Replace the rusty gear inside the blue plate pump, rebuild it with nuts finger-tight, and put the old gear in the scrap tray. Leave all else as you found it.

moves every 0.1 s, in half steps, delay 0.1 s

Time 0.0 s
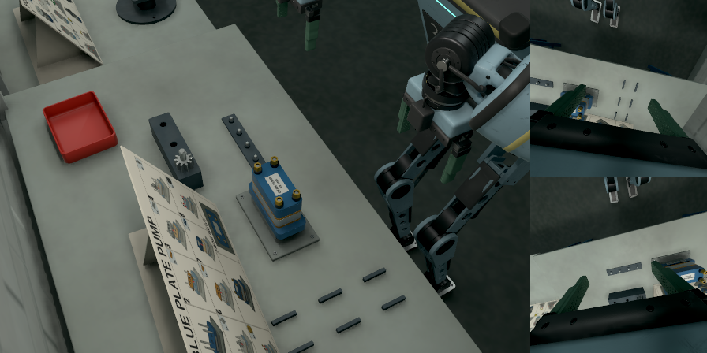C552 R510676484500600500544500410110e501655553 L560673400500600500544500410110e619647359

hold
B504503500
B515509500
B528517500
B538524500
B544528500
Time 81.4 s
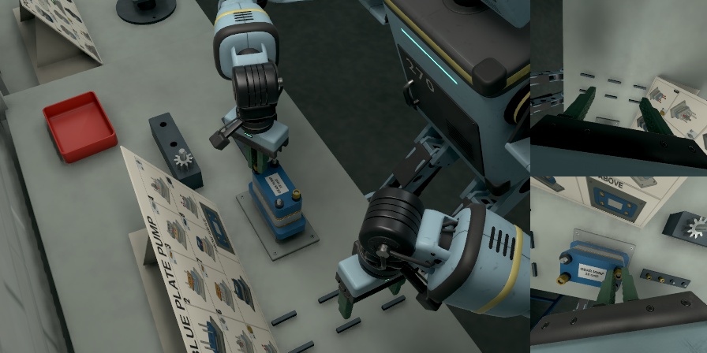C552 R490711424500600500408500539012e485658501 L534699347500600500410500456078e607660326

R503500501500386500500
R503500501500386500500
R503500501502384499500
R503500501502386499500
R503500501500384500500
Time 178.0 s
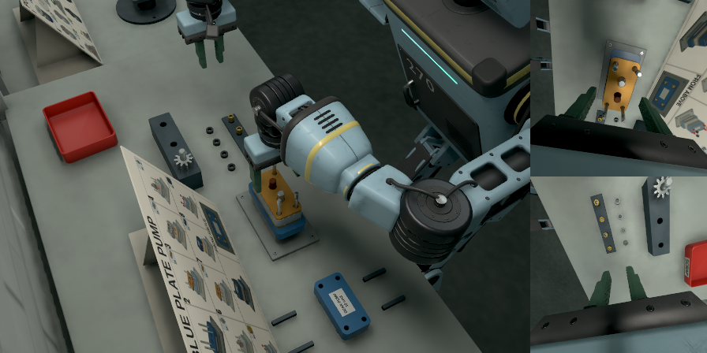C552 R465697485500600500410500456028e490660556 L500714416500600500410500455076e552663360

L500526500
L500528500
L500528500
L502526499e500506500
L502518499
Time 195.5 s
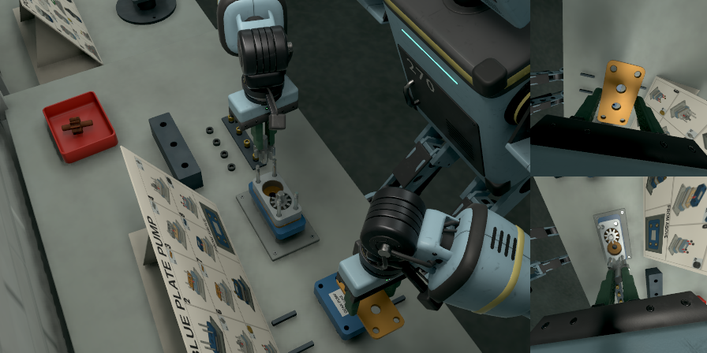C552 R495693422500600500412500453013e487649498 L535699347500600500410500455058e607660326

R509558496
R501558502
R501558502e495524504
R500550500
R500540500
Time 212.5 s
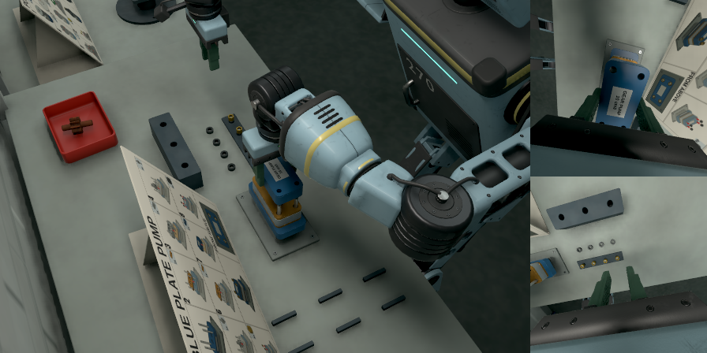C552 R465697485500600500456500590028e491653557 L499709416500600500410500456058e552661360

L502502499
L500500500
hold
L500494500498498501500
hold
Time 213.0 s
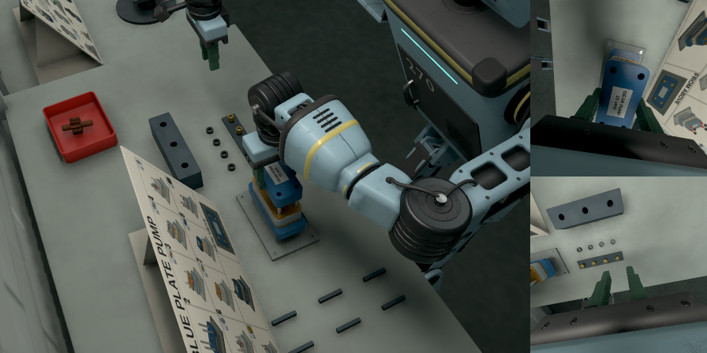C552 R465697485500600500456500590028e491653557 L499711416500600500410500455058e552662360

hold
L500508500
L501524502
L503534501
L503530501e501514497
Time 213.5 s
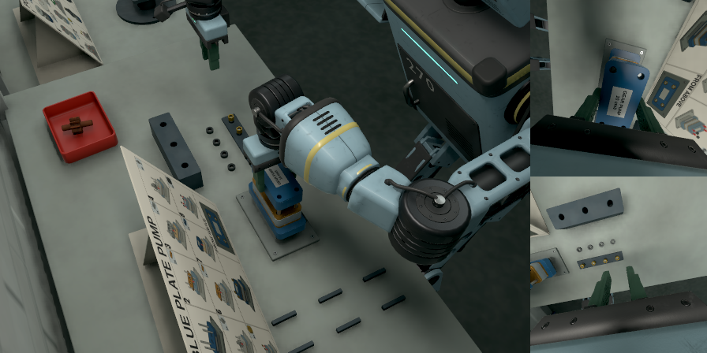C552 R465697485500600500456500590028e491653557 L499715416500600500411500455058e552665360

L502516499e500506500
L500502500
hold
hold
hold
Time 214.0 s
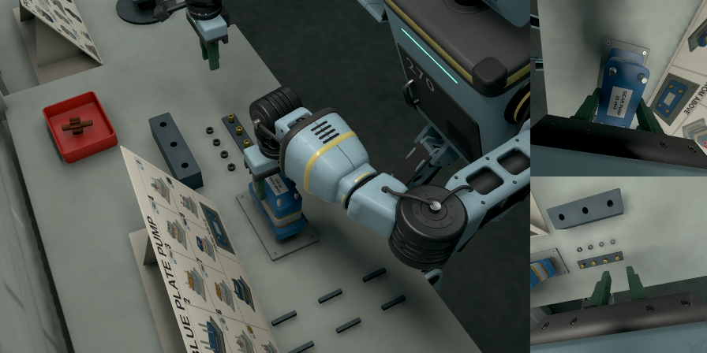C552 R465697485500600500456500590028e491653557 L499720416500600500411500455058e552666360

R499514498500486500505 L503498501500500500520
R498530496500466500500 L503496501
R496540495500442500500 L502486499
R492544492500420500497 L500474500
R494546492500408500500 L500462500
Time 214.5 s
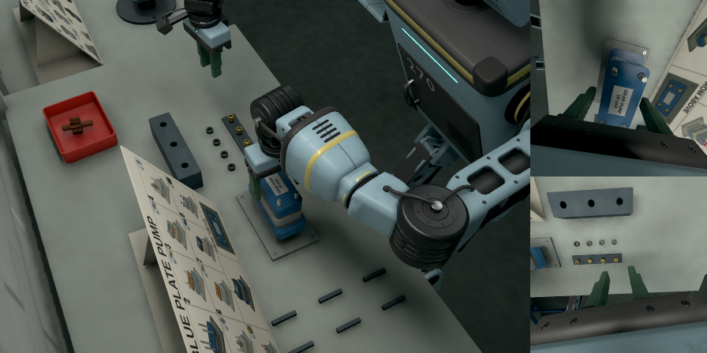C552 R465704484500600500429500570033e490657556 L500717416500600500411500455078e552665360

R494548492498404501500 L502456499
R494546492498404501500 L504452494e502470499
R494546492500406500500 L507452486e508468492
R494546492500404500500 L521454457e526474469
R494546492500404500500 L538464425e551484442
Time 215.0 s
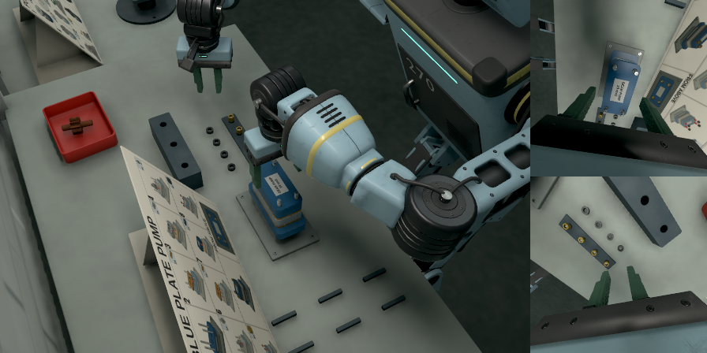C552 R463717482500600500401500488030e489663554 L501705414500600500411500455078e555658357

R496544491498404501500 L549472406
R496544491498404501500e497514493 L554480397
R493544494500406500500e496510491 L555484394
R493546494500404500500 L556486390
R497546493500404500500 L555486392499502498500
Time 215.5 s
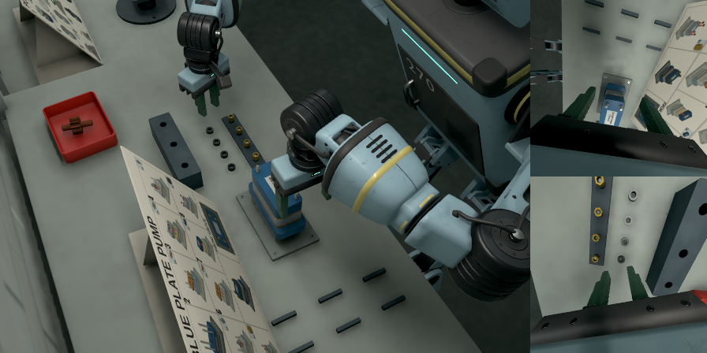C552 R461730480500600500448500414030e487668552 L515698387500600500411500455078e577657338

R497546493500404500500 L553484393e586496457
R497540497498406501500 L554484395
R498532501498412501500 L555484394
R501522502500432500500 L551492405
R500512500501456502500 L540498420
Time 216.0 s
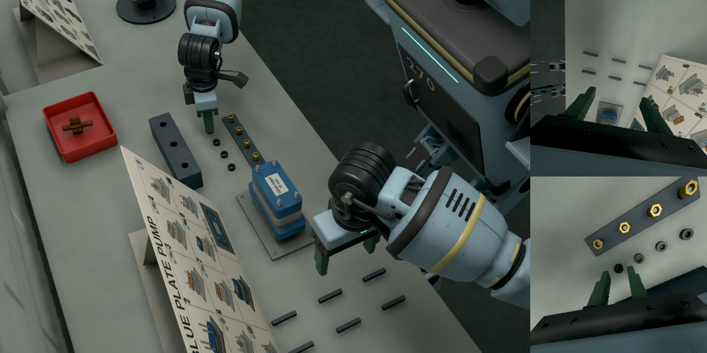C552 R461741479501600500532500405030e487672550 L529694357500600500410500456078e600658328

R500506500501480502500 L525510446
R500502500500494500500 L513518469
L505518487
L502514495
L500508500
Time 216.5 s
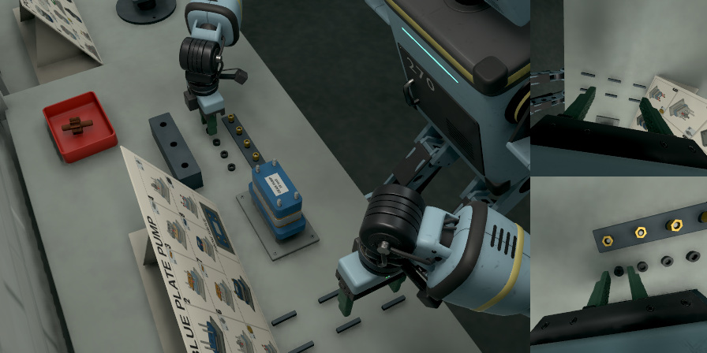C552 R461742479500600500545500411030e487672550 L534698347500600500410500456078e607661326

hold
hold
hold
R500504500
R500508500
R500510500
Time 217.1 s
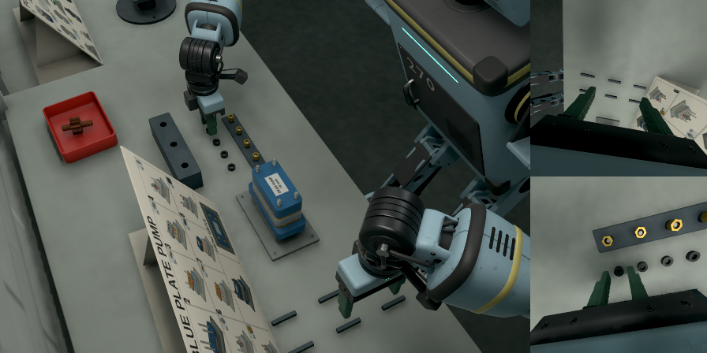C552 R461742479500600500545500411030e487673550 L534698347500600500410500456078e607661326

R500510500
R500510500
R500508500
hold
hold
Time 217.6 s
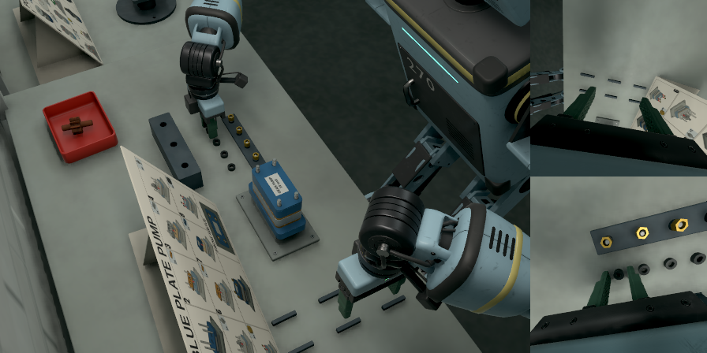C552 R461745479500600500545500411030e487674550 L534698347500600500410500456078e607661326

R500500500500500500470
hold
hold
hold
hold
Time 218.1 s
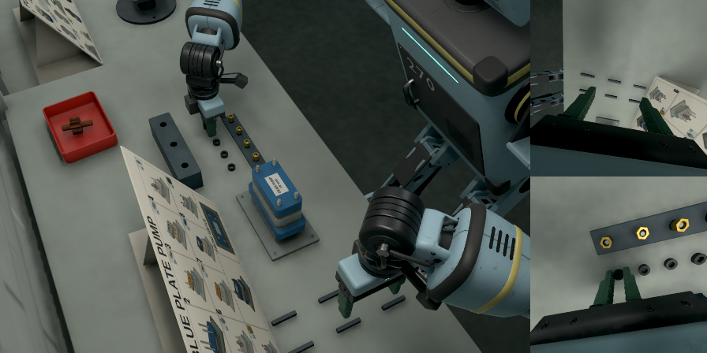C552 R461745479500600500545500411017e487674550 L534698347500600500410500456078e607661326

hold
R500482500
R502460499
R508432492500504500500
R515412483500506500500e496460495
R526406463500508500500e491454478 Le504494500
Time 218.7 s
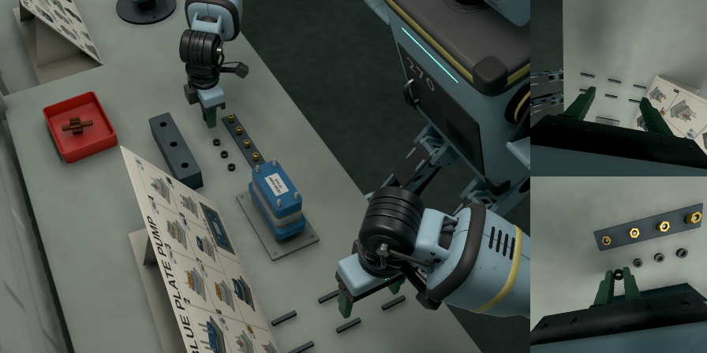C552 R462731477500600500543500410017e487668550 L534698347500600500410500456078e607661326

R540410440500510500500
R554426421502512499500
R562442411501512497500
R566452405499510498500
R567462402500510500500e493472410
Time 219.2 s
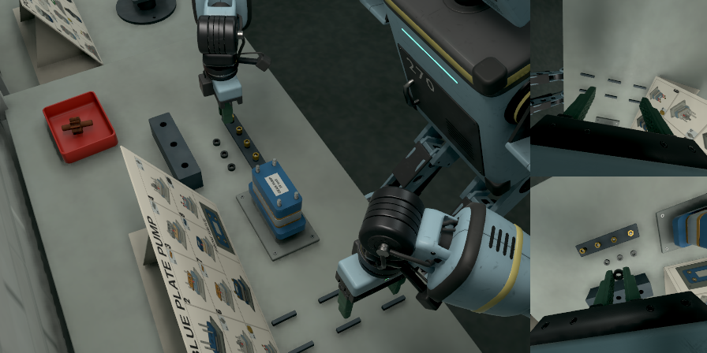C552 R477712456500600500533500406017e483659533 L534698347500600500410500456078e607660326

R565470401500512500500e498476401
R563476402498512501500e504482401
R566480403498510501500e511482402
R567478402498510501500
R569480402499512498500
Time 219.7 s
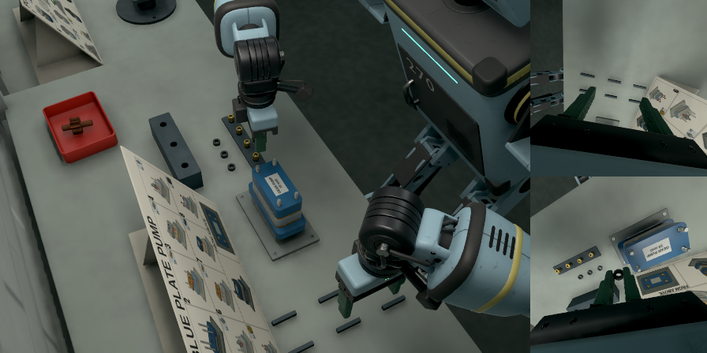C552 R495705428499600500523500403017e485653505 L534698347500600500410500456078e607660326

R568482404499512498500
R558496415498510501500
R545512431498510501500
R526526459500510500500
R510530483500510500500
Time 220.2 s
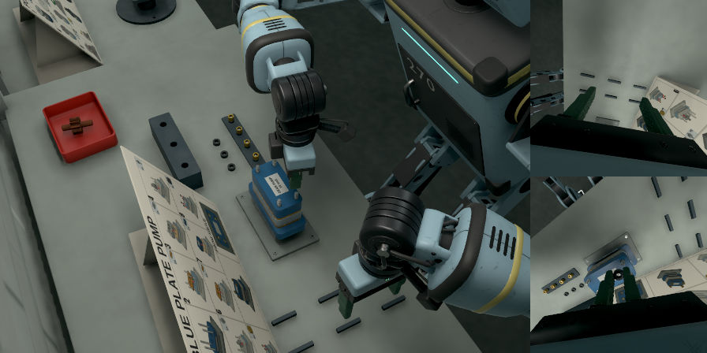C552 R509706408500600501512501401017e493653483 L534698347500600500410500456078e607660326

R503524497498508501500
R503514501498506501500
hold
hold
hold
R498502501
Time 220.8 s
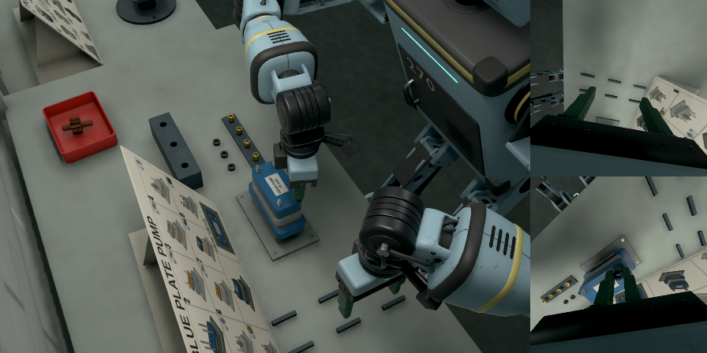C552 R509709407500600500508500400017e493655483 L534698347500600500410500456078e607660326

R498506501500496500500
R498510501500478500500
R500510500500460500500
R500508500500452500500
R500506500500454500500
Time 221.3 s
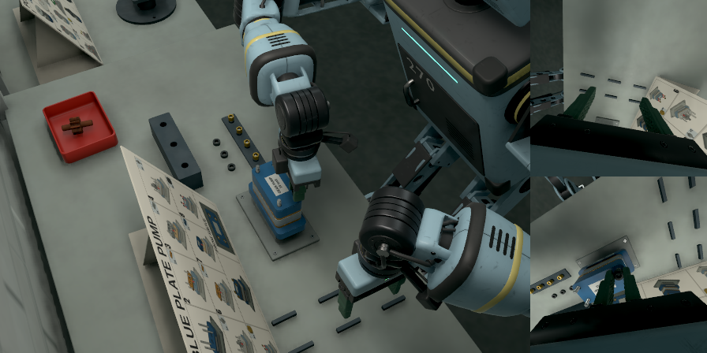C552 R509711407500600500532500405017e492657483 L534698347500600500410500456078e607660326

R500504500500470500500
hold
hold
R500508500
R500516500
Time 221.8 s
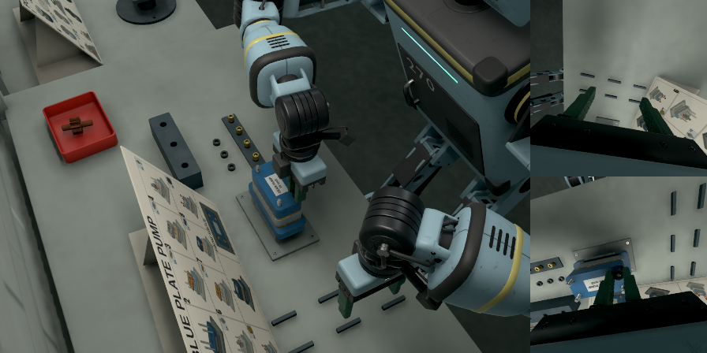C552 R509712407500600500545500410017e492658483 L534698347500600500410500456078e607660326

R500514500
R500508500500500500514
R500504500500500500511
hold
hold
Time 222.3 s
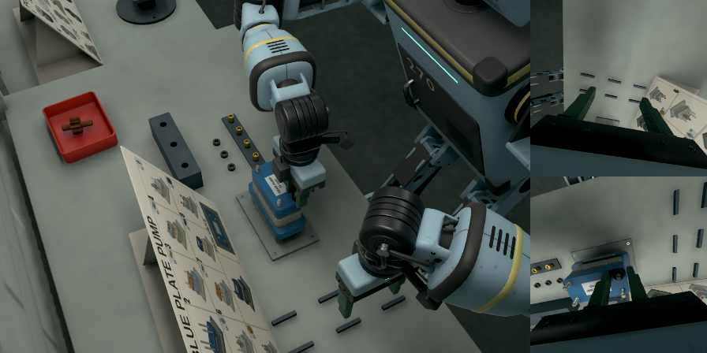C552 R509714407500600500545500410028e492659483 L534698347500600500410500456078e607660326

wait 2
R501486502e500488500
R501470502e501478502
R494454507e499472509
R486448519500500500505 L500498500
R467460546
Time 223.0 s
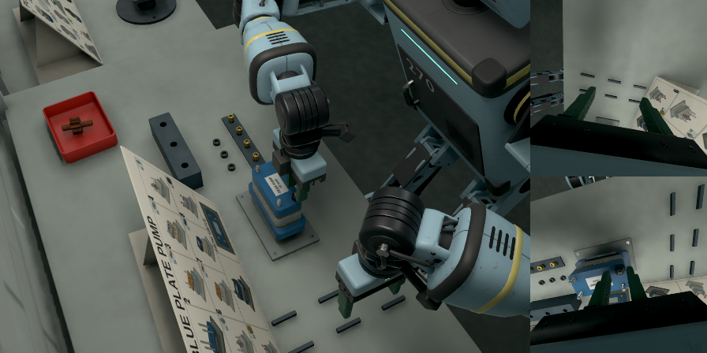C552 R508707409500600500544500410029e492653485 L534698347500600500410500456078e607660326

R447476574502500499497
R433492589
R429508595
R428520597500500500500
R429522599e483512605
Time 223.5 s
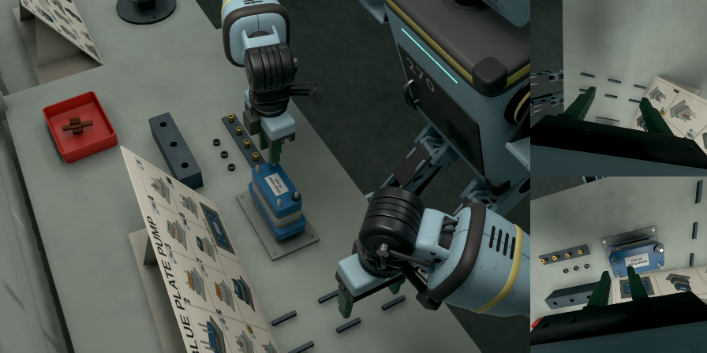C552 R493704430500600500544500410030e484655510 L534698347500600500410500456078e607660326

R430528597e491516602
R435534592e497522590
R437548592e502526588
R439558586e507526578
R444572578
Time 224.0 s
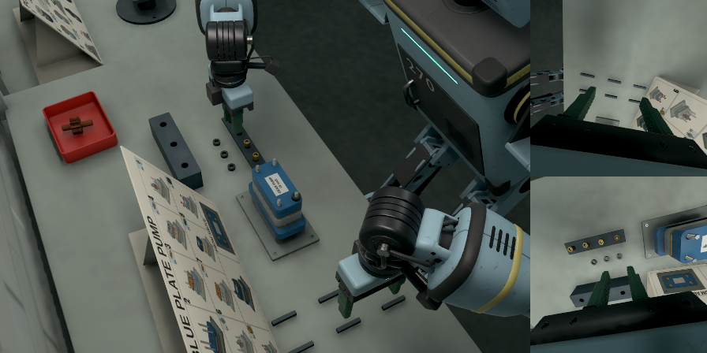C552 R474714457500600500544500410030e483661536 L534698347500600500410500456078e607660326

R450586567
R467590540
R484582518
R494564507
R499542503
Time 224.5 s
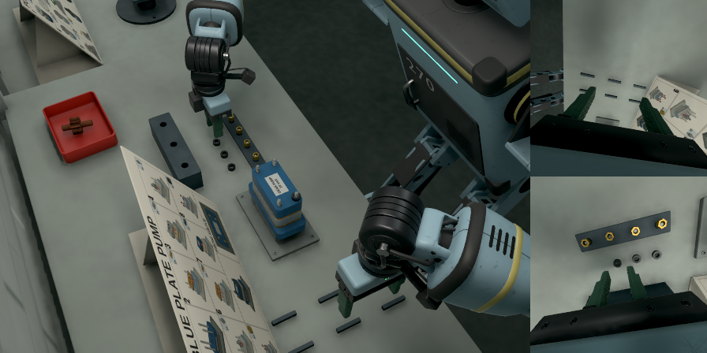C552 R465736469500600500545500410030e485671543 L534698347500600500410500456078e607660326

R500524500
R502514499
R502506499
hold
hold
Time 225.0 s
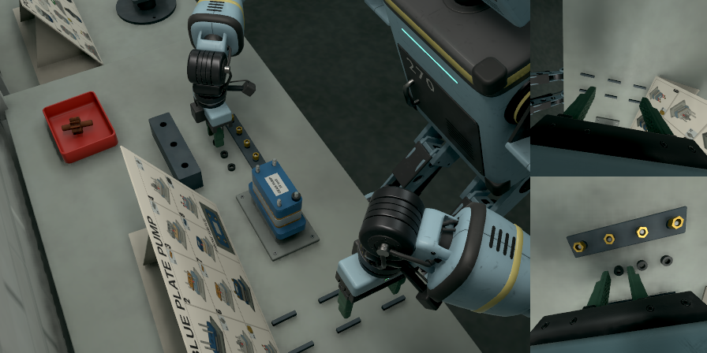C552 R465742469500600500544500410030e485673543 L534698347500600500410500456078e607660326

hold
R500504500
R500508500
R500510500
R499510498
R502510499
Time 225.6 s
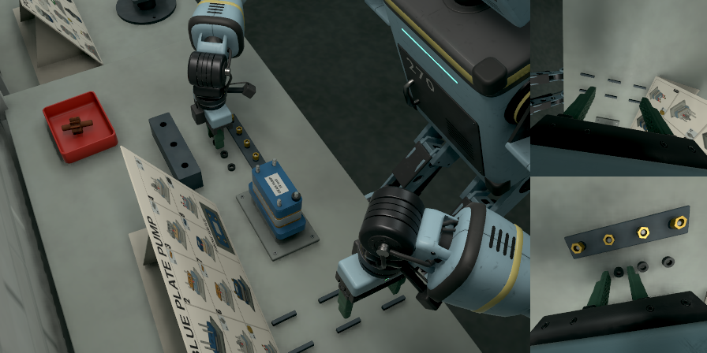C552 R465743469500600500544500410030e485674542 L534698347500600500410500456078e607660326

R502506499
R500504500
R500502500500500500470
hold
hold
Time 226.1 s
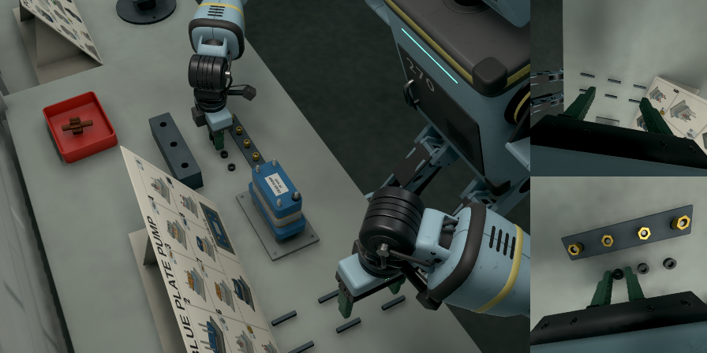C552 R465745469500600500544500410018e485674542 L534698347500600500410500456078e607660326

hold
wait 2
R500482500
R502460495
R513434475500504500500
R527420452500510500500e491460467
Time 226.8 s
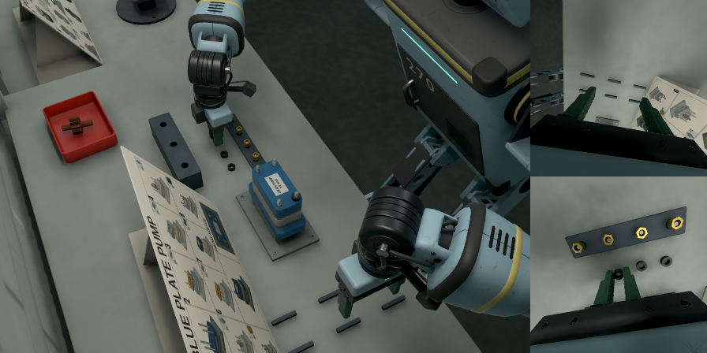C552 R466739468500600500544500410017e484671541 L534698347500600500410500456078e607660326

R540418429500514500500
R547422415502516499500
R551424409502516499500
R551426409500516500500
R553426408497516499500
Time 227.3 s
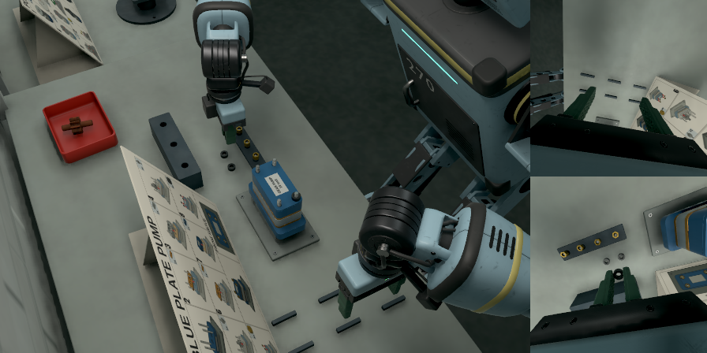C552 R478717447500600500531501405017e482660521 L534698347500600500410500456078e607660326

R553432410499516498500e511460408
R548454419500516500500e515466418
R540476429498516501500
R523506458500516500500
R509522481500516500500
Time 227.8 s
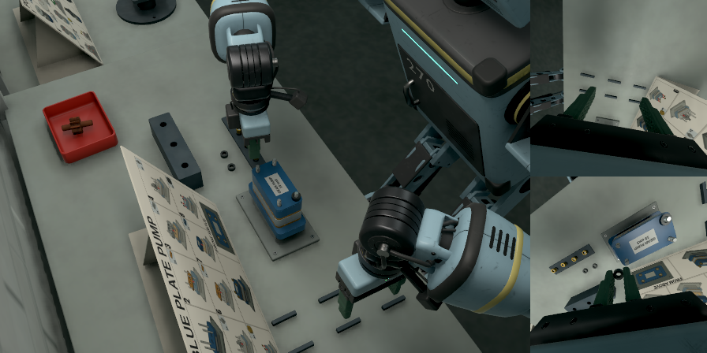C552 R490704425500600500516500401017e485654501 L534698347500600500410500456078e607660326

R500524496498512501500
R500516500498508501500
R500508500
hold
R500500500
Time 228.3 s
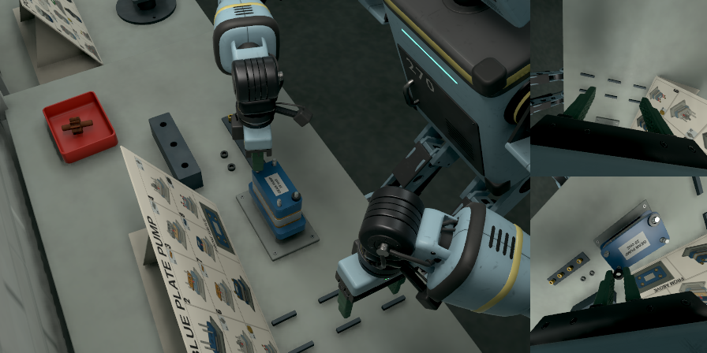C552 R490709424500600500508500400017e485656501 L534698347500600500410500456078e607660326

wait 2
R500502500
R500506500500496500500
R500510500500478500500
R501512502500460500500
R500510500500452500500
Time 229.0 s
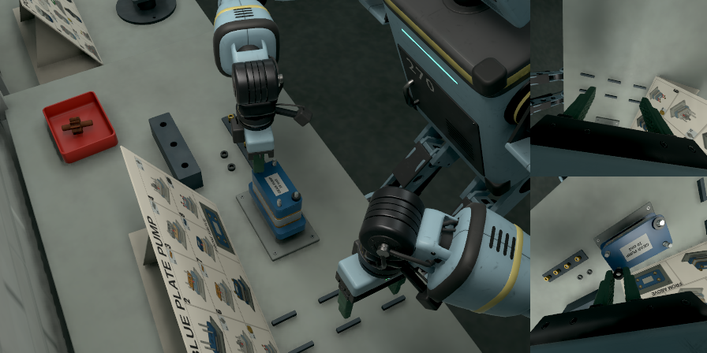C552 R491710424500600500524500403017e485657501 L534698347500600500410500456078e607660326

R500506500500454500500
R500502500500472500500
hold
hold
R500510500
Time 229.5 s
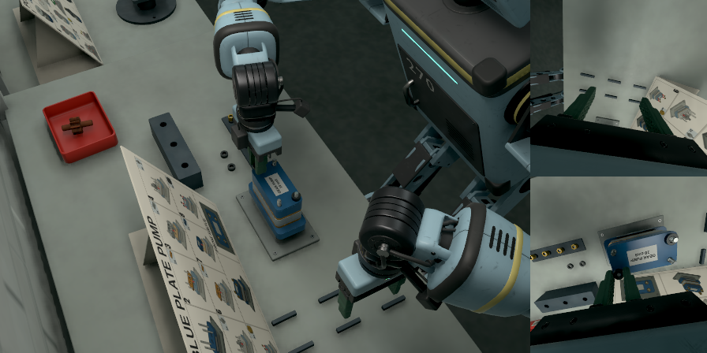C552 R491711424500600500544500410017e485658501 L534698347500600500410500456078e607660326

R502518499
R502516499
R500508500500500500515
R500502500500500500511
hold
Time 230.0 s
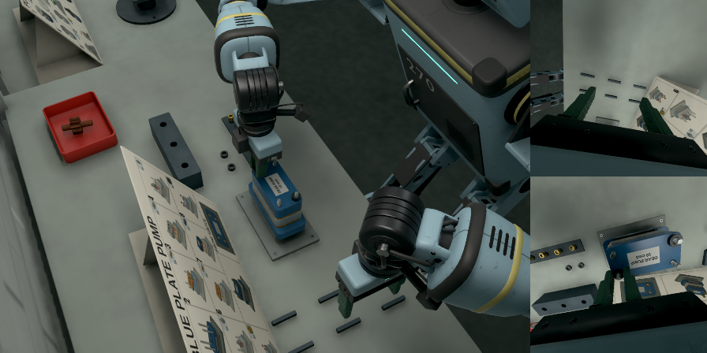C552 R491714424500600500544500410025e485660501 L534698347500600500410500456078e607660326

hold
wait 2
R500484500
R499466503
R492456512
R482458529502500499505
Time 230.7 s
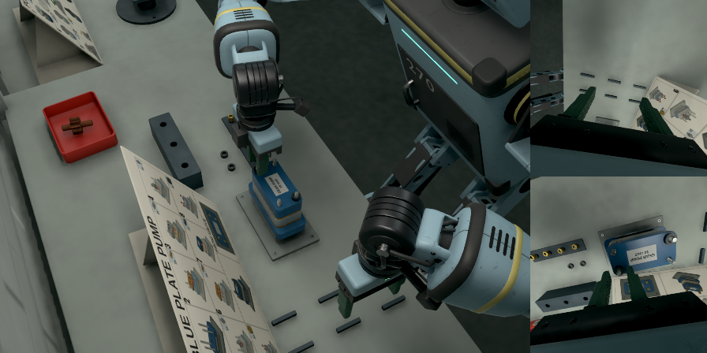C552 R490708425500600500544500410028e485657502 L534698347500600500410500456078e607660326

R465480560
R447508590e486502590
R439536602500500500497e489516602
R439554602e494528604
R446578588
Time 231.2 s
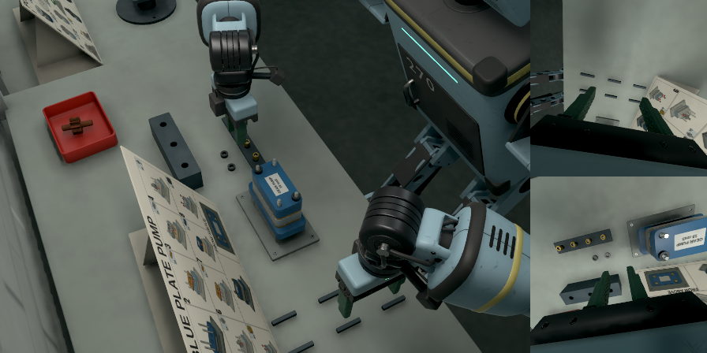C552 R477712448500600500544500410030e482659525 L534698347500600500410500456078e607660326

R454594571
R472600547
R485600526
R494576511
R500550504
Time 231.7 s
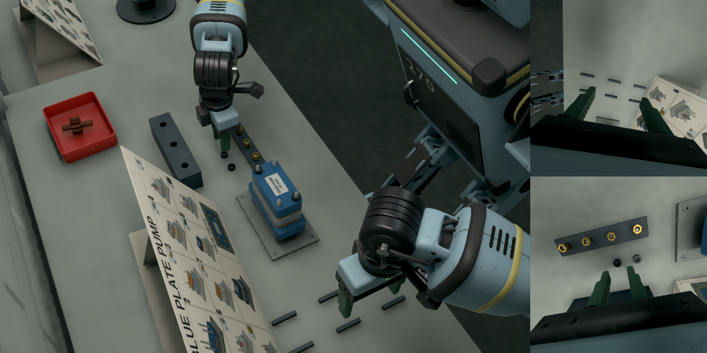C552 R470737459500600500544500410030e483672535 L534698347500600500410500456078e607660326

R503528501
R503518501
hold
hold
hold
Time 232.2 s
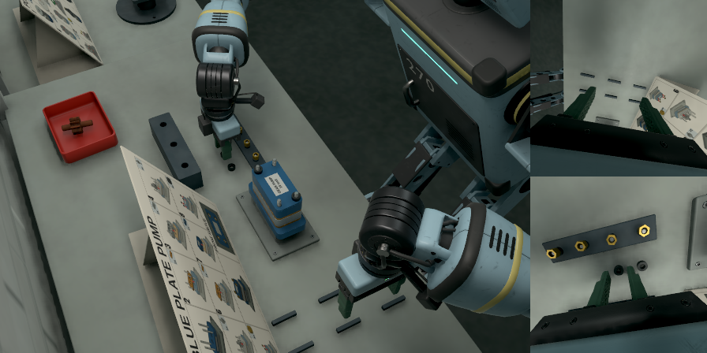C552 R470741460500600500544500410030e483674535 L534698347500600500410500456078e607660326

R503504501
R503508501
R503512501
R500514500
R500512500
R500506500
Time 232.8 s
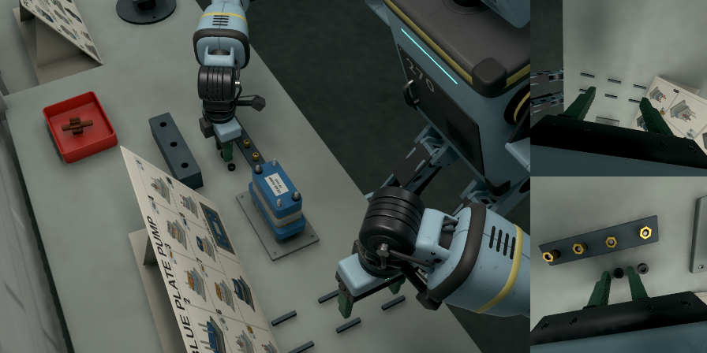C552 R470744460500600500544500410030e483675535 L534698347500600500410500456078e607660326

hold
R500500500500500500470
hold
hold
hold
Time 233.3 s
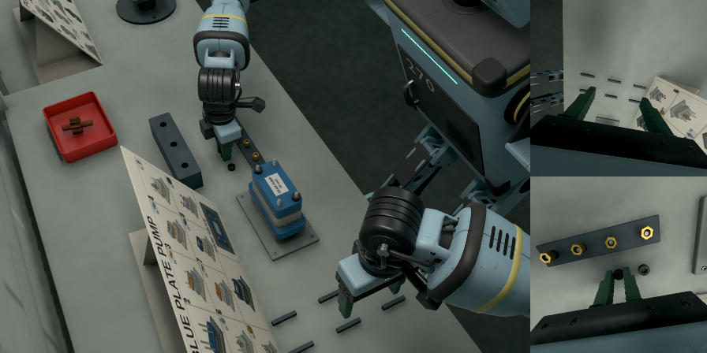C552 R470745460500600500544500410017e483675535 L534698347500600500410500456078e607660326

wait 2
R500484500
R500464500e500476504
R502436499500502500500
R504414494500506500500
R512404478499510498500
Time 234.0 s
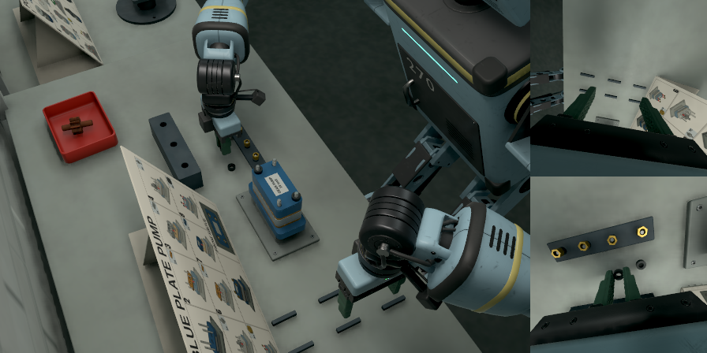C552 R471734459500600500543500410017e483669535 L534698347500600500410500456078e607660326

R524404453499512498500
R535412433502512499500
R544422419503512501500e498454418
R551438409500512500500e503460410
R555448403500514500500e510468405
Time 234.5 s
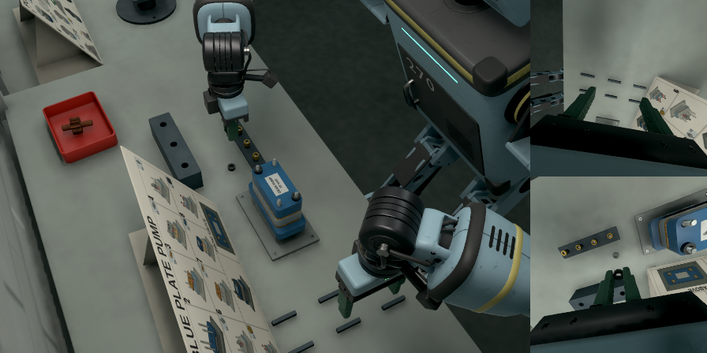C552 R479710443500600500533500406017e483657518 L534698347500600500410500456078e607660326

R558458400500514500500e517472402
R560468399498512501500
R559478397498512501500
R554486397498512501500
R545508412500512500500
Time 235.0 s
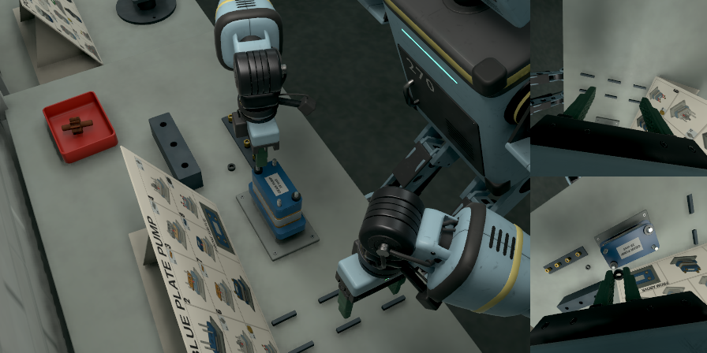C552 R495701415500600500521500402017e490652489 L534698347500600500410500456078e607660326

R534528436500512500500
R517534467498512501500
R504530488498512501500
R499522498497510499500
R500514500
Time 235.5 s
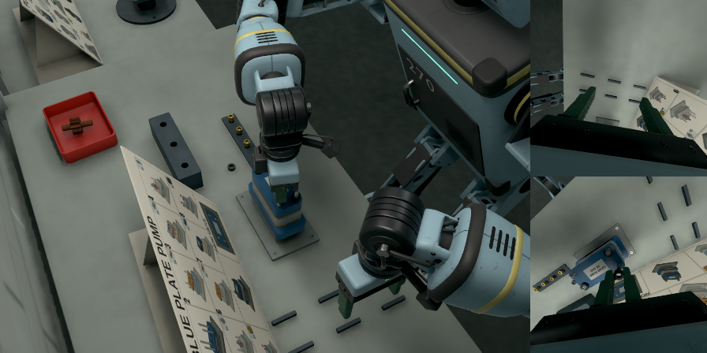C552 R501708403500600500509500400017e494656480 L534698347500600500410500456078e607660326

R498508501500502500500
hold
R500500500
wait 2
R502502499
R503506501500496500500
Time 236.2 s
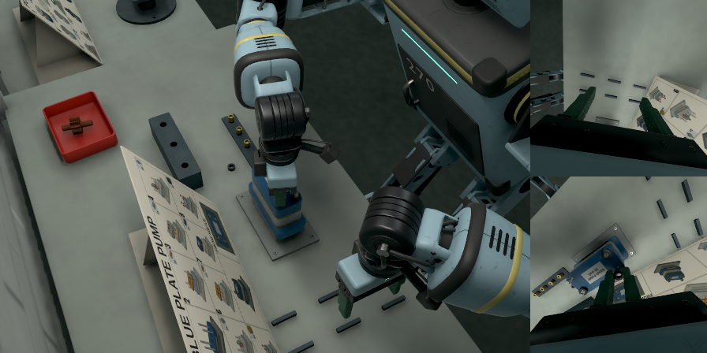C552 R501709403500600500508500400017e494656480 L534698347500600500410500456078e607660326

R503510501500478500500
R500510500500460500500
R499508498500452500500
R502508499500454500500
R502502499500470500500
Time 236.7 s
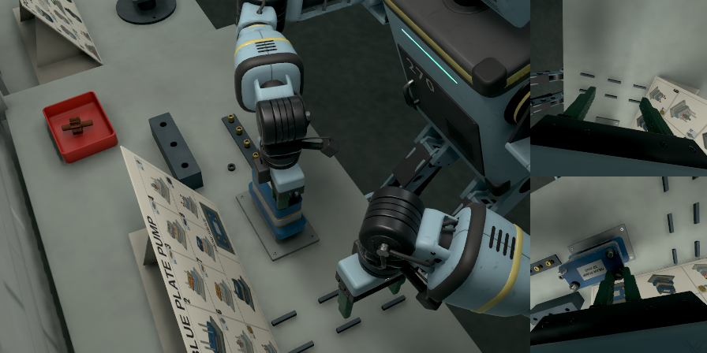C552 R501711403500600500540500409017e493658480 L534698347500600500410500456078e607660326

hold
hold
R502508499
R502516499
R503514501
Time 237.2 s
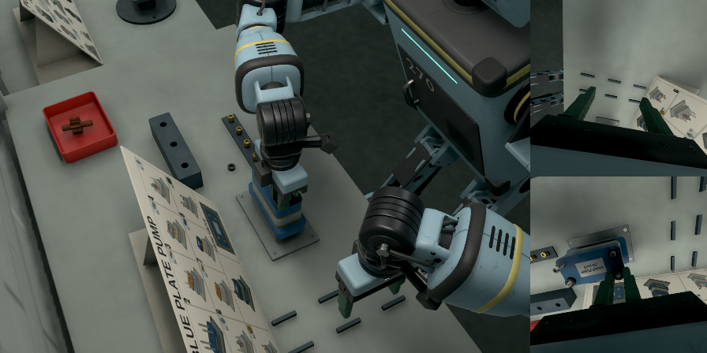C552 R501713403500600500545500410017e493659480 L534698347500600500410500456078e607660326

R501508502500500500514
R503504501500500500511
hold
hold
R497500499
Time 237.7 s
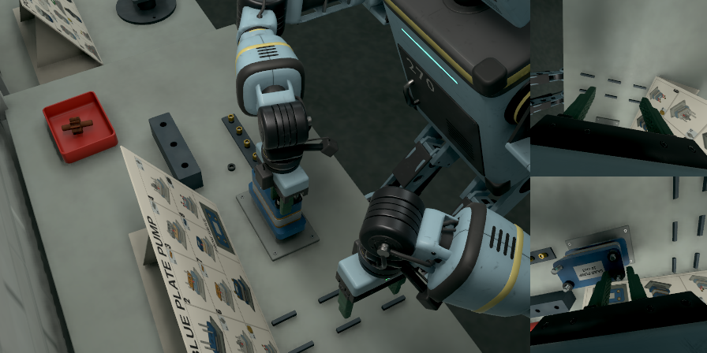C552 R502714403500600500545500411028e493660480 L534698347500600500410500456078e607660326

hold
R500500500
hold
hold
R500482500
R498464501
